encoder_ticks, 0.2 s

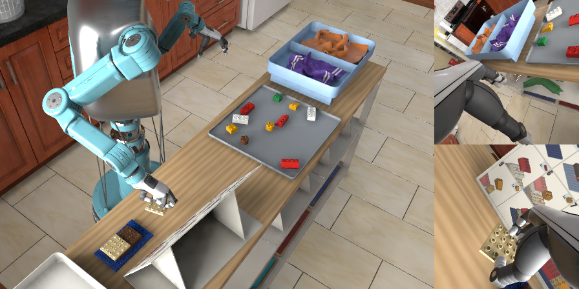R joints -57 -4 70 121 70 -53 -24, 14 -544 837, -1 1 -100, 78 -62 -2, 30, tips 15 16 108, 16 77 108, 6 45 63. L joints 23 -6 -35 131 -19 -115 24, 404 65 950, 0 0 -100, -100 0 0, 96, tips 15 12 123, 21 -106 124, 4 -106 125. Torso joints 309. Base. Camera -106 -1355 1915, 26 66 -71, 94 -33 3
1404,2001,2848,3425,2847,1445,1775,30,15,16,108,16,77,108,6,45,63,2304,1982,1650,3542,1837,738,2316,96,15,12,123,21,-106,124,4,-106,125,309,0,0,2048

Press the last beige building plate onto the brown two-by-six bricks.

1383,1975,2812,3472,2640,1491,2113,15,15,21,107,17,72,107,6,45,62,2306,1981,1650,3542,1836,736,2315,96,15,12,123,21,-106,124,4,-106,125,309,0,0,2048
